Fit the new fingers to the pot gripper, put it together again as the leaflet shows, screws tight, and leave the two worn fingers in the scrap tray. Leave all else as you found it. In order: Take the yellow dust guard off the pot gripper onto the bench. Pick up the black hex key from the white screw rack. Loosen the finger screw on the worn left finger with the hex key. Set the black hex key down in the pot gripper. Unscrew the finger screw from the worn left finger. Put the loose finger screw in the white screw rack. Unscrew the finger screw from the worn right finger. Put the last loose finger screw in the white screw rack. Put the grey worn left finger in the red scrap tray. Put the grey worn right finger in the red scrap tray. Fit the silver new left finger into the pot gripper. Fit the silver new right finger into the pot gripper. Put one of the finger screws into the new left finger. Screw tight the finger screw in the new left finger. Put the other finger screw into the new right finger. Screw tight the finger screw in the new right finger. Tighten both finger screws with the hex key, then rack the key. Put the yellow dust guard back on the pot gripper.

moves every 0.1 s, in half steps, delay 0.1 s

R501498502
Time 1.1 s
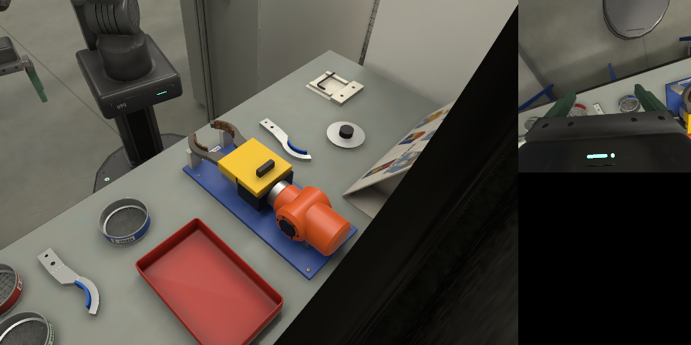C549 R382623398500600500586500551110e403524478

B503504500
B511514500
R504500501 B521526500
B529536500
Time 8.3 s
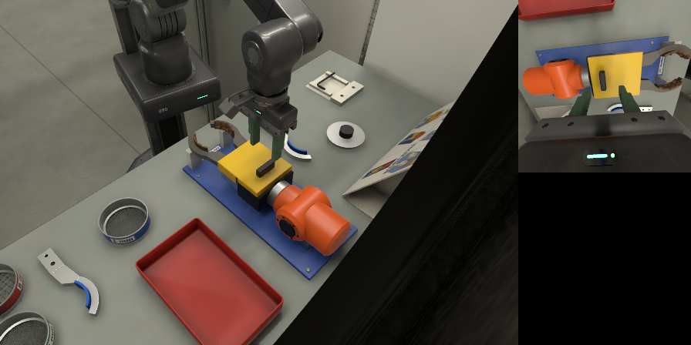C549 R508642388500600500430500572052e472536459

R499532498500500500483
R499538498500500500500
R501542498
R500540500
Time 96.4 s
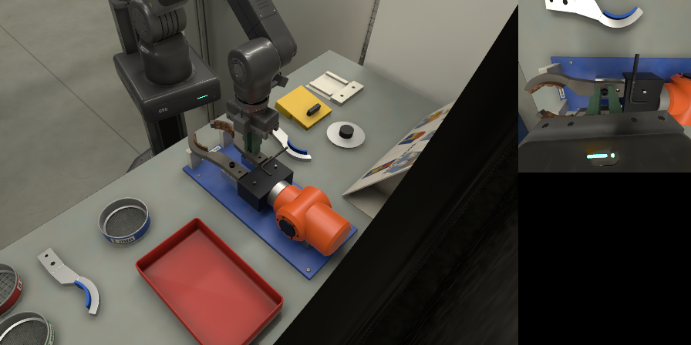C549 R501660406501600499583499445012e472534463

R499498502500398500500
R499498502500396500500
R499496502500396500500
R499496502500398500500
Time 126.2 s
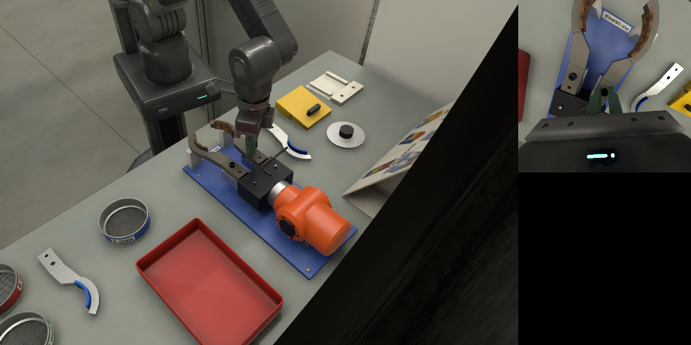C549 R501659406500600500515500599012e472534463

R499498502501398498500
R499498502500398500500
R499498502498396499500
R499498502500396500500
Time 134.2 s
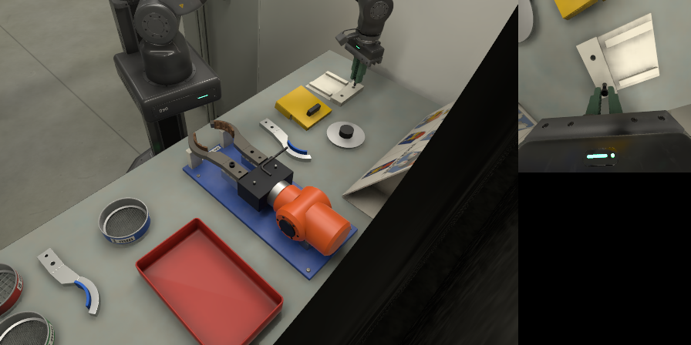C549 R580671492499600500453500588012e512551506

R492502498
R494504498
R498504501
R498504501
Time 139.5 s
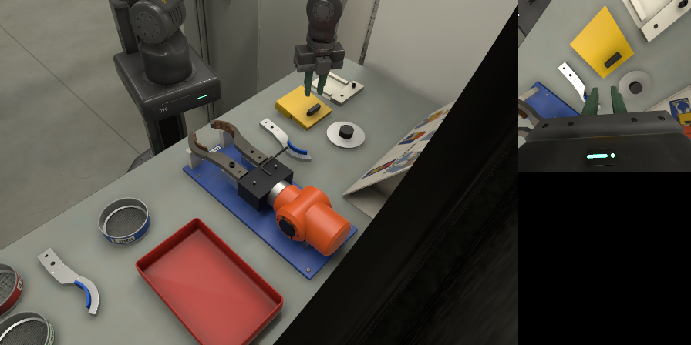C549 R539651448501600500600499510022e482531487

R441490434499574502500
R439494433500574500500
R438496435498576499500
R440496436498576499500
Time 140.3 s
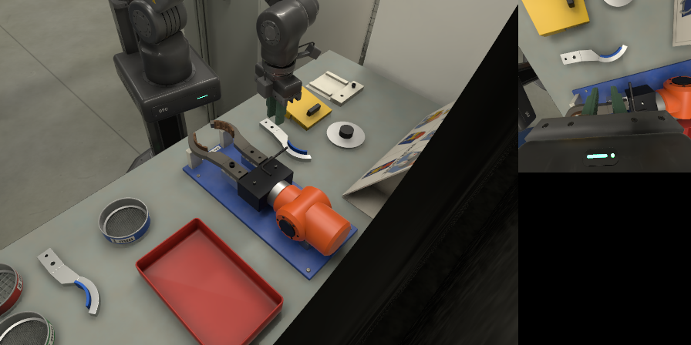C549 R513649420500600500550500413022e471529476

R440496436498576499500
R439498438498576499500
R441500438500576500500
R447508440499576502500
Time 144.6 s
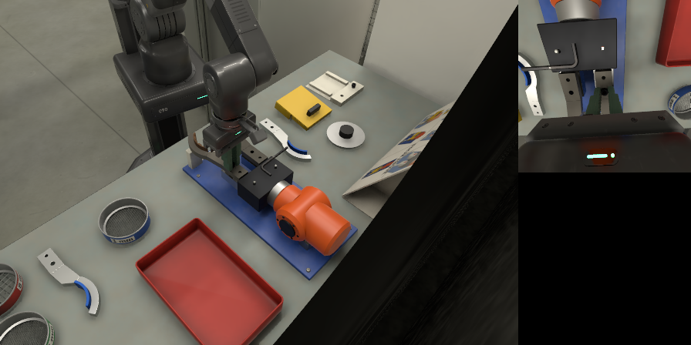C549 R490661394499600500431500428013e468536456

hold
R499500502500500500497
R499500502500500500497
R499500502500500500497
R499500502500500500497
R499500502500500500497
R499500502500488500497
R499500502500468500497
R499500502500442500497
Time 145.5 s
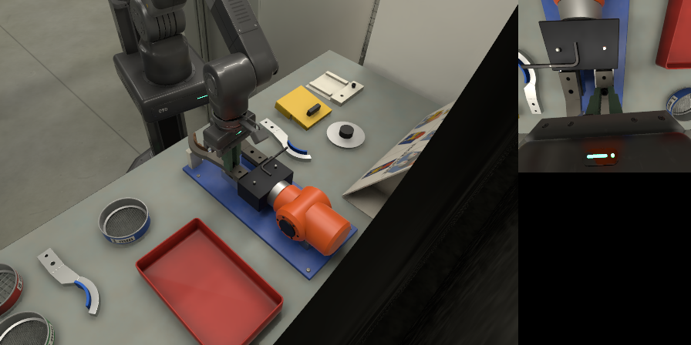C549 R490661394499600500436499423012e468536456

R499498502500416500497
R499498502500400500497
R499498502501396498497
R499498502501396498497
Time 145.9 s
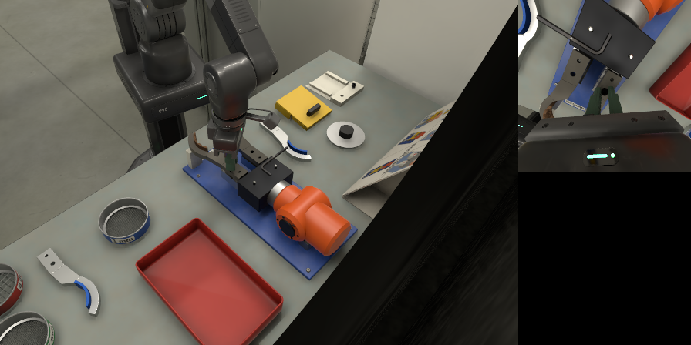C549 R490660395499600499494499400012e468536456

R499498502500394500505
R499498504500394500500
R499498504500396500500
R499498504500396500500
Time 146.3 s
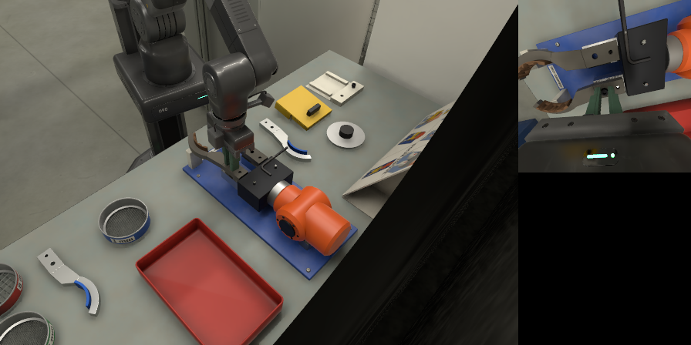C549 R490660394500600499566499425012e468536456

R499498504500394500500
R499498504500394500500
R499498504502396501500
R499498504501396502500
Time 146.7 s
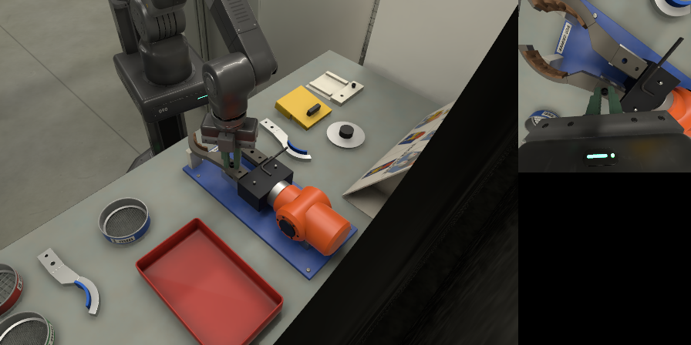C549 R490660394501600499600499494012e468536456

R499498504499396502500
R499498504500396500500
R497498503500394500500
R497500503502394501500
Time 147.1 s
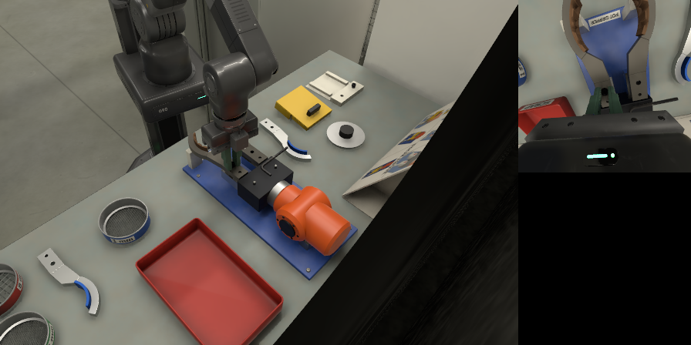C549 R490660394501600500576500565012e468536456

R497500503501396502500
R497498503499396502500
R497498503500396500500
R497498503500396500500
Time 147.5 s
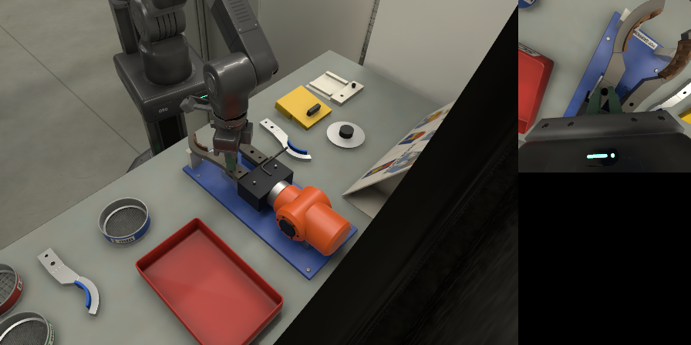C549 R490660394500600500507500600012e468536456

R497500503500394500500
R497500503499394502500
R497500503499396502500
R497500503502396501500
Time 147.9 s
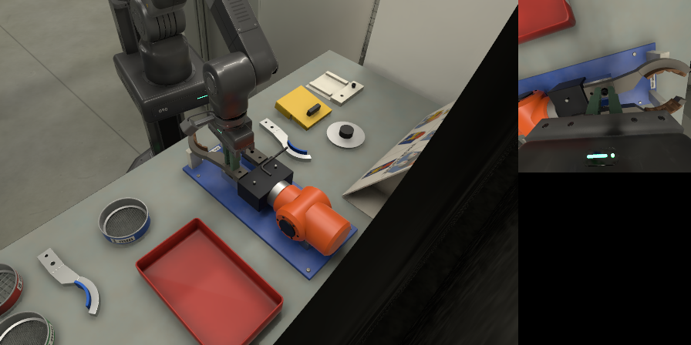C549 R490660394500600500435500576012e468536456

R498500501502396501500
R498500501500394500500
R498500501500394500500
R498498501500408500500
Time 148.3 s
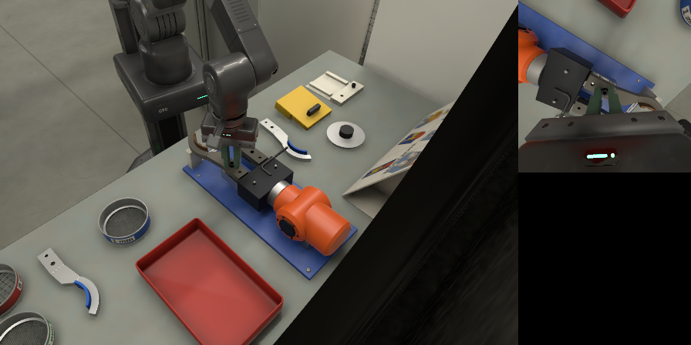C549 R490660394500600500400500508012e468536456

R498498501500428500500
R498498501500454500500
R499498502500480500500
hold
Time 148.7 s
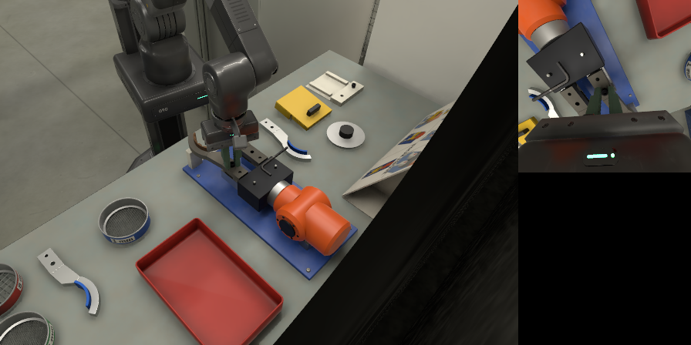C549 R490660394500600500407500463012e468536456

hold
R499498502500500500515
R498498501500500500507
hold
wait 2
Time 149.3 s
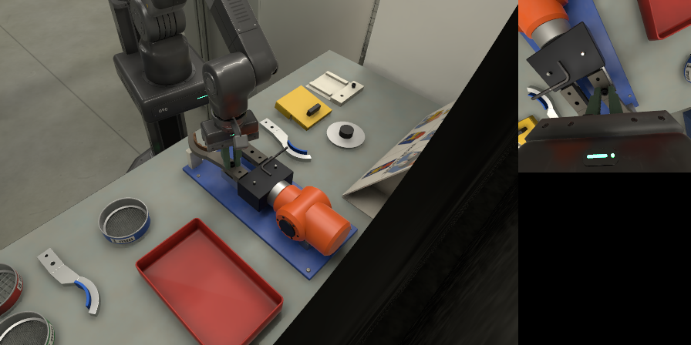C549 R490660394500600500407500462019e468536456

R499500502
hold
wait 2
R499498502498522499500
R499498502498546499500
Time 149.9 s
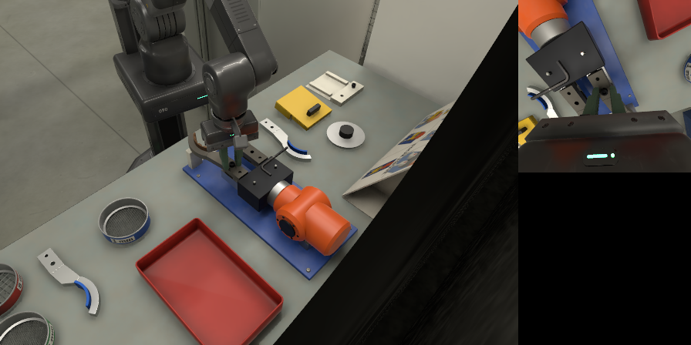C549 R490660394500600500407500464019e468536456

R499498502500574500500
R500500500500594500500
R500500500500602500500
R499498502500604500500
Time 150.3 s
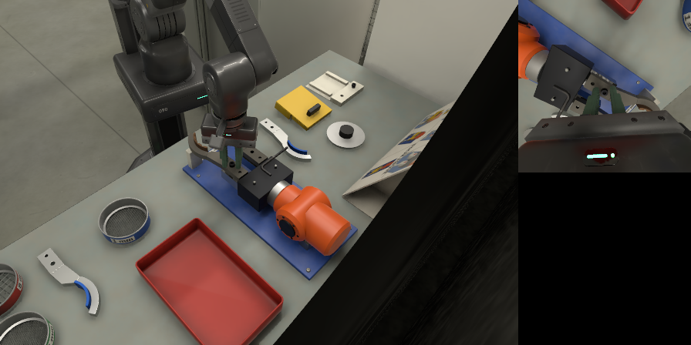C549 R490660394500600500405500531019e468536456

R499498502500606500500
R498498501500606500500
R498500501500604500500
R499498502500604500500
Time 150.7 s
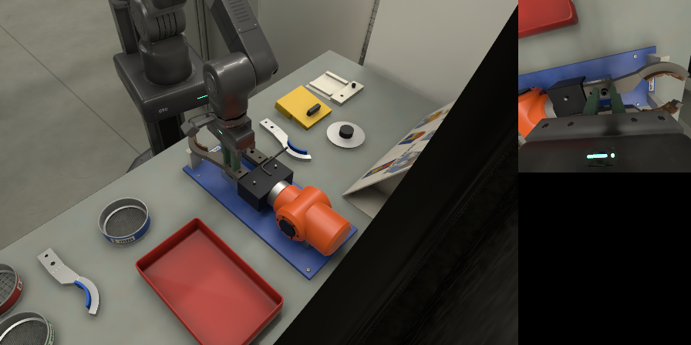C549 R490660394500600500446500584019e468536456

R499498502500604500500
R499498502500604500500
R499500502500606500500
R499500502500606500500
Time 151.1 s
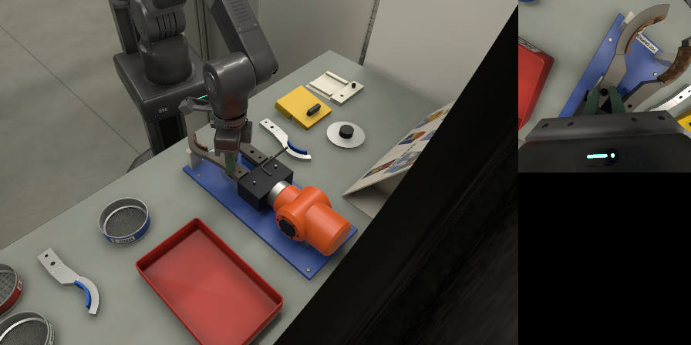C549 R490660395500600500521500598019e468536456

R499498502500604500500
R499498502500604500500
R500498500498606499500
R500500500498606499500
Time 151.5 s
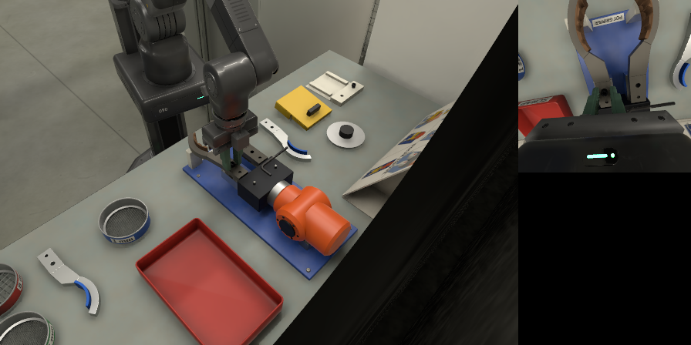C549 R490660395500600500584500555019e468536456

R498500501500604500500
R498500501501604498500
R499498502501604498500
R499498502500604500500
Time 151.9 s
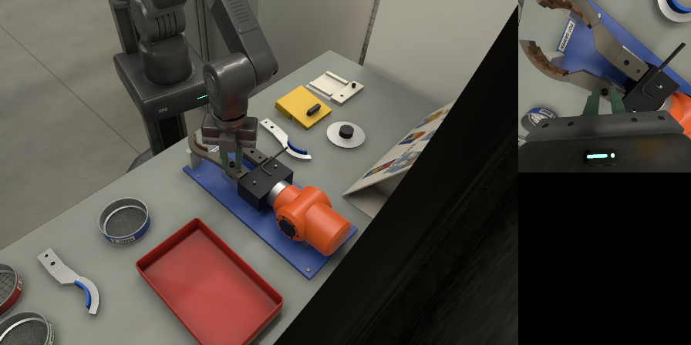C549 R490660395500600500598500480019e468536456

R499498502500606500500
R499498502500606500500
R498498501500604500500
R499498502498604499500
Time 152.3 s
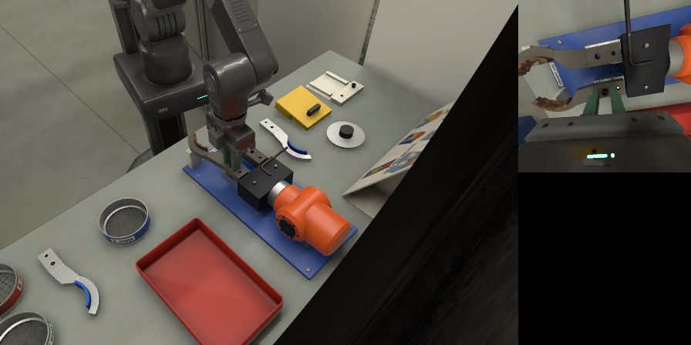C549 R490660395500600500555500417019e468536456

R499498502498606499500
R499498502500606500500
R498500501500604500500
R498500501500600500500
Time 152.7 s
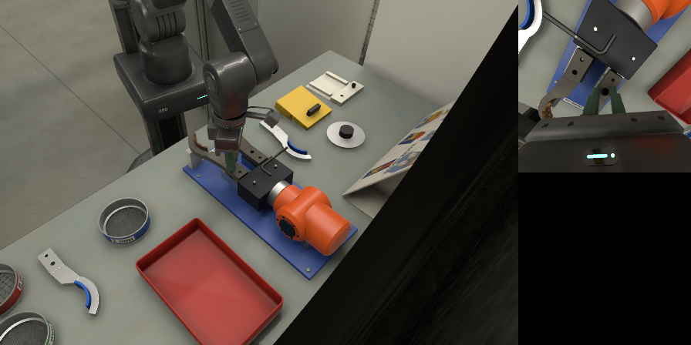C549 R490660395500600500480500402019e468536456

R499498502500584500500
R500498500500560500500
R499500502498532499500
hold
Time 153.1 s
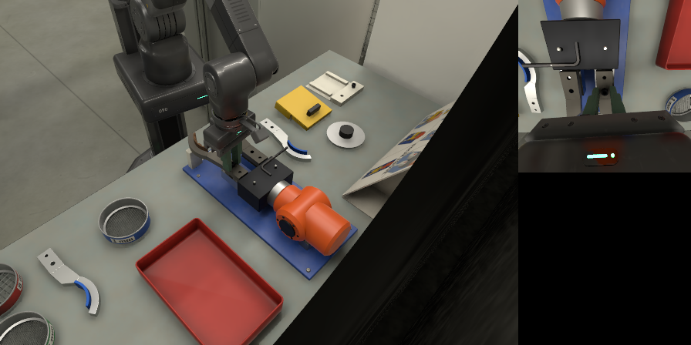C549 R490660394500600500431499427019e468536456

R499498502
hold
hold
hold
R499498502500500500496
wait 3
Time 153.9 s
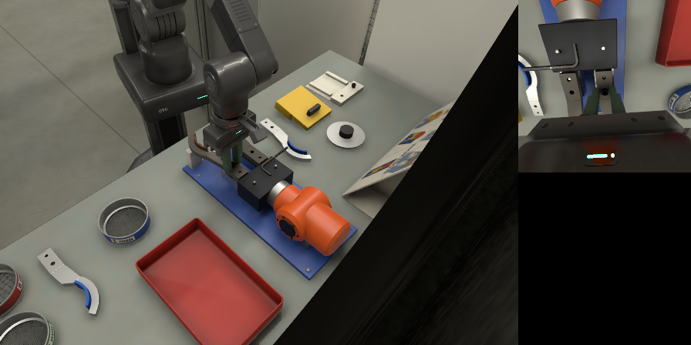C549 R490660395500600499431499428019e468536456

hold
R498500501500500500496
hold
R499500502500500500497
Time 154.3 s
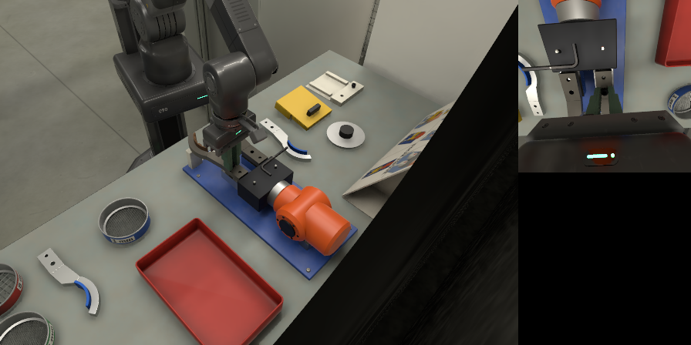C549 R490660394499600499431499428012e468536456

hold
R499500502500500500497
R499500502500500500497
R499500502500500500497
R499500502500500500497
R499500502500500500497
R499500502500500500497
R499500502500488500497
R499500502500468500497
R499500502500442500497
R499498502500416500497
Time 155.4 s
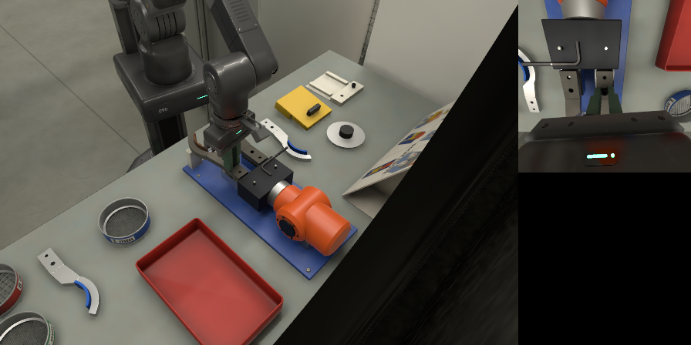C549 R490660394499600499439499421012e468536456

R499498502500400500505
R499498502500396500500
R499498502500396500500
R499498502500394500500
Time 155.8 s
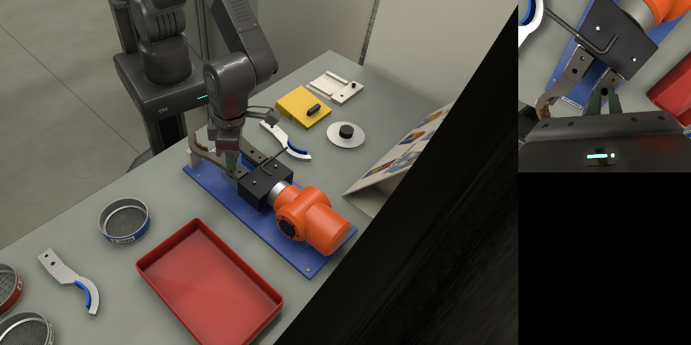C549 R490660395500600499504499400012e468536456

R499498502502394501500
R499498502502396501500
R499498502500396500500
R499498502500396500500
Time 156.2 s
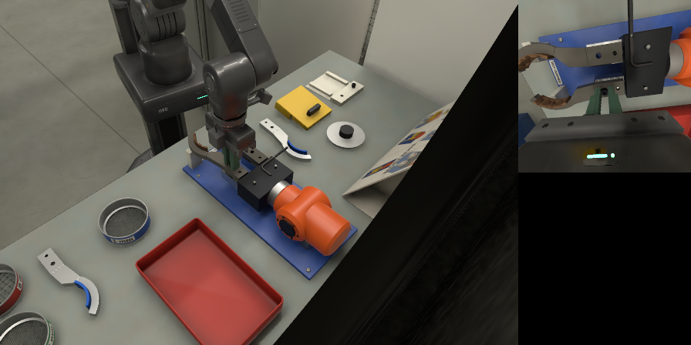C549 R490660395500600500573500432012e468536456

R499498504500394500500
R499498504500394500500
R499498504500396500500
R499498504500396500500
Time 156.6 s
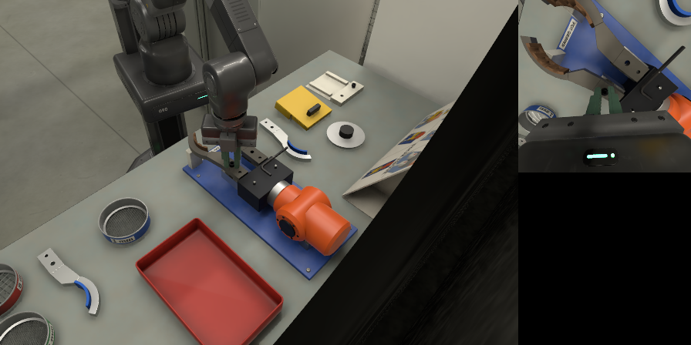C549 R490660394501600499600500503012e468536456

R499498504500394500500
R499498504499394502500
R499498504499396502500
R499498504500396500500
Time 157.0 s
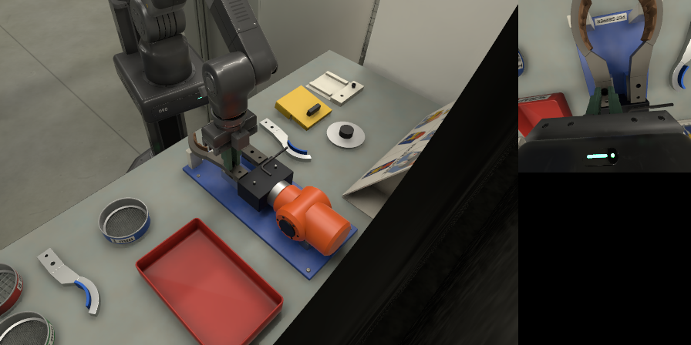C549 R490660394501600500569500573012e468536456

R499498504502396501500
R499498504501396502500
R499498504500394500500
R499498504500394500500
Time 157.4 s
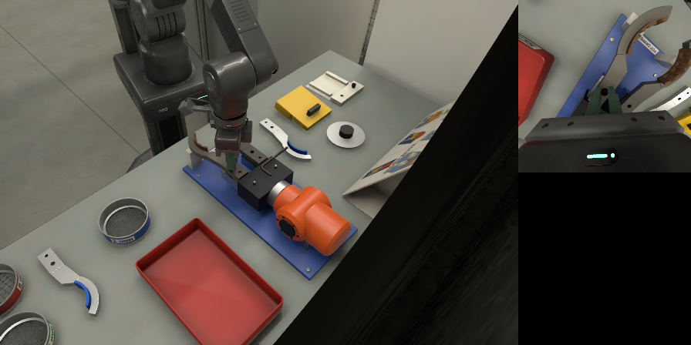C549 R490660394500600500498500600012e468536456

R499498504500396500500
R499498504500396500500
R499498504500394500500
R499498504500394500500
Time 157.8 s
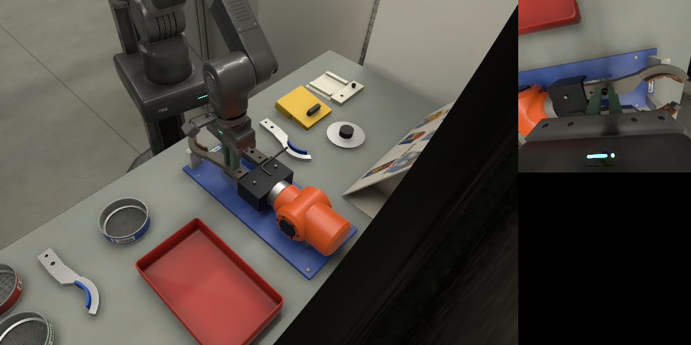C549 R490660394500600500428500569012e468536456

R499498504500396500500
R499498504500396500500
R499498504500406500500
R499498502500428500500
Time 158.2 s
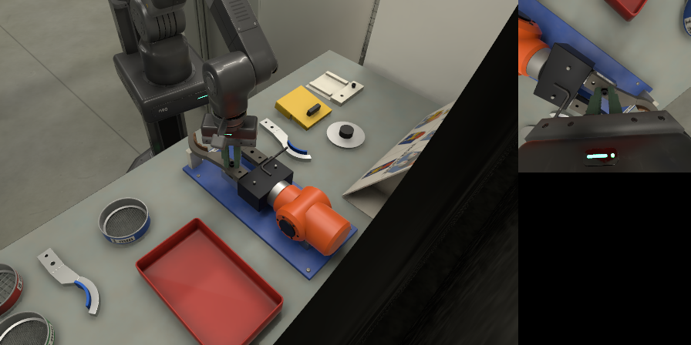C549 R490660394500600500400500498012e468536456

R499498502502454501500
hold
R499498502500496500500
hold
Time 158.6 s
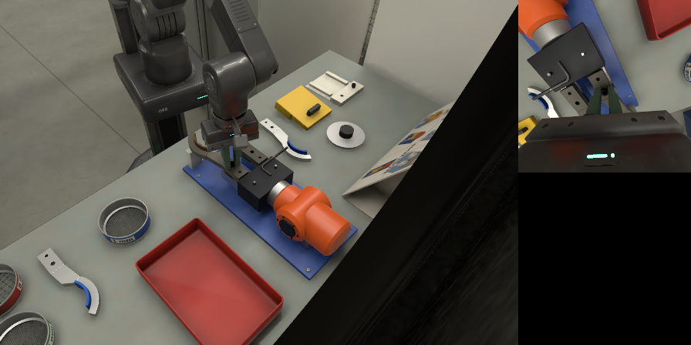C549 R490660394500600500407500462012e468536456

hold
R499498504500500500515
R499498504500500500508
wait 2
R499498502
hold
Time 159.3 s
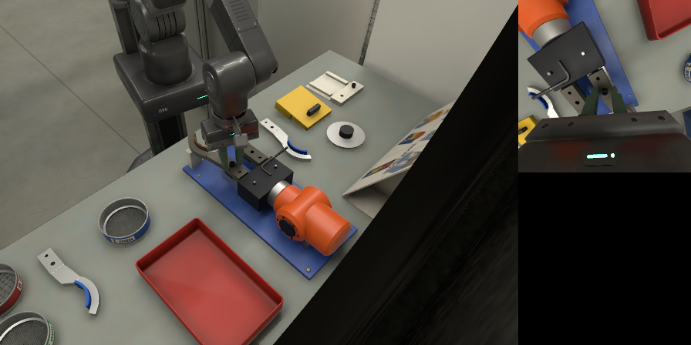C549 R490660395500600500407500462020e468536456

hold
hold
R499500502500522500500
R499500502500546500500
R499498502500572500500
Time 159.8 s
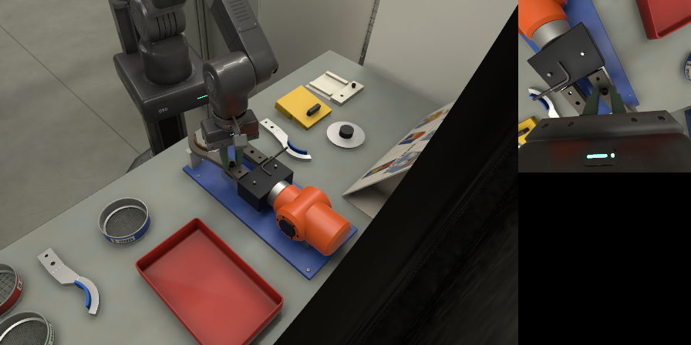C549 R490660395500600500405500468020e468536456

R499498502500594500500
R498498499500604500500
R498500499500604500500
R499500502500604500500
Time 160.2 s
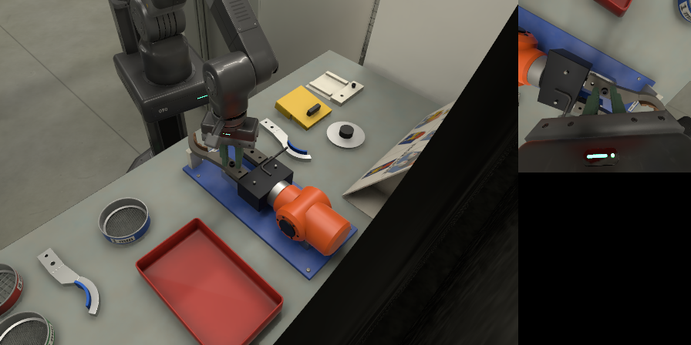C549 R490660394500600500408500540020e468536456

R499498502500606500500
R499498502500606500500
R498498501500604500500
R499500502500604500500
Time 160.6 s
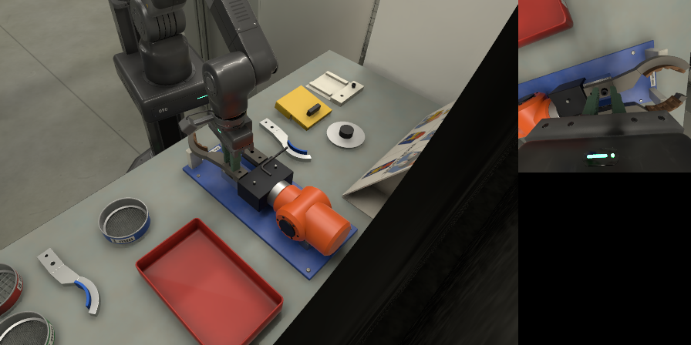C549 R490660394500600500455500589020e468536456

R499498502500604500500
R499498502500604500500
R499498502500606500500
R499500502500606500500
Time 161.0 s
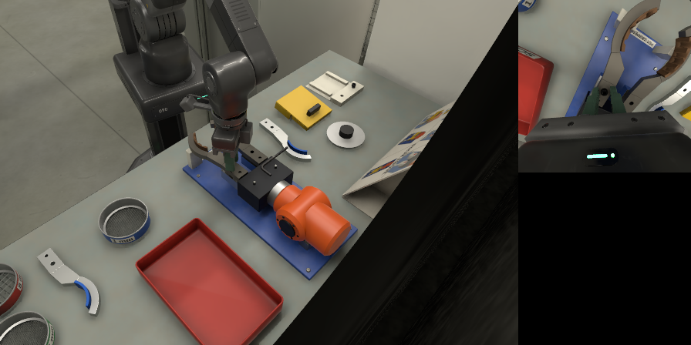C549 R490660394500600500530500595020e468536456

R499500502500604500500
R499498502500604500500
R498498501500606500500
R498498501500606500500
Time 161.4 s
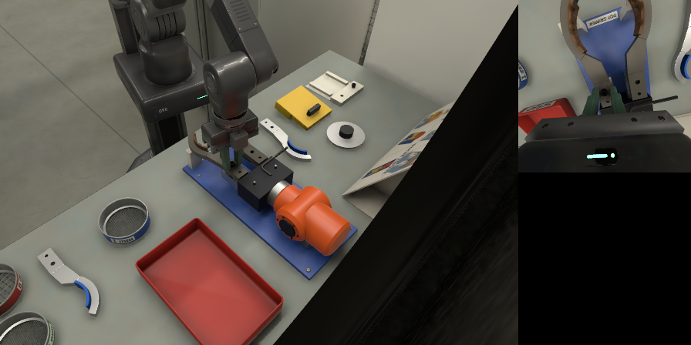C549 R490660395500600500589500547020e468536456

R498498501500604500500
R500498500500604500500
R500500500500604500500
R499500502498606499500
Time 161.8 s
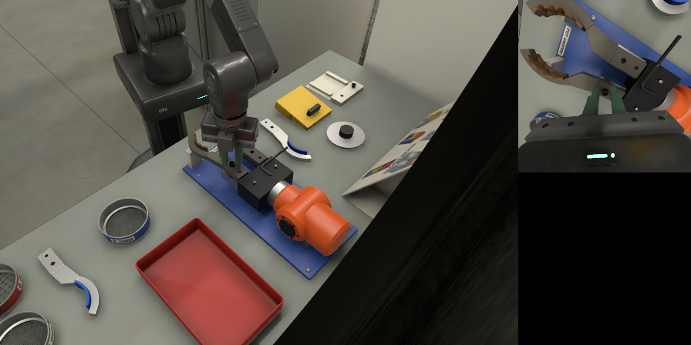C549 R490660395500600500596500471020e468536456

R499498502498606499500
R499498502501604498500
R498498501501604498500
R498498501500604500500
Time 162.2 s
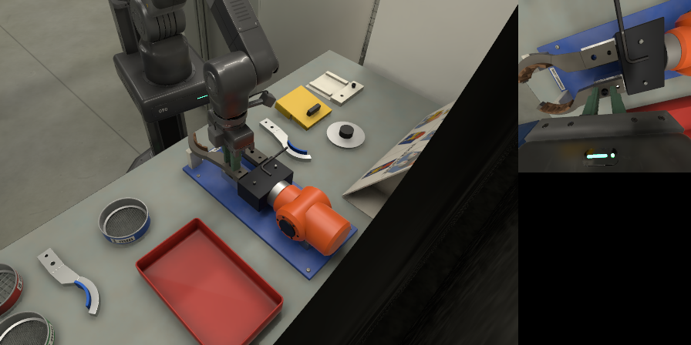C549 R490660395500600500538500408020e468536456

R499498502500604500500
R499500502500606500500
R499500502498602499500
R499498502498582499500
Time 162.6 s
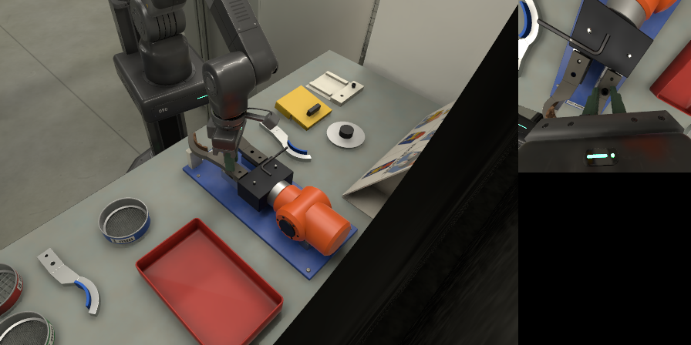C549 R490660395500600500471500404020e468536456

R499498502500560500500
R499498502500534500500
hold
hold
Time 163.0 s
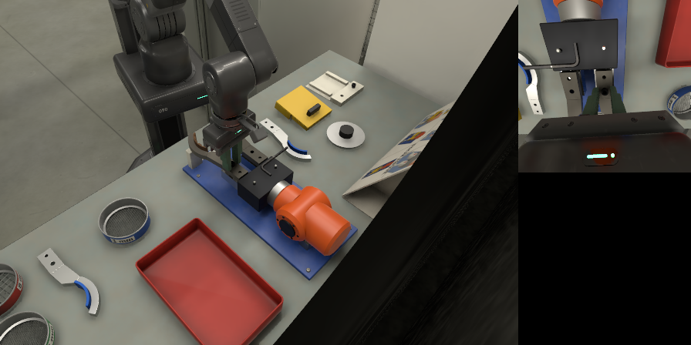C549 R490660395500600500431500428020e468536456

hold
R498500499500500500496
hold
hold
R499498502500498500496
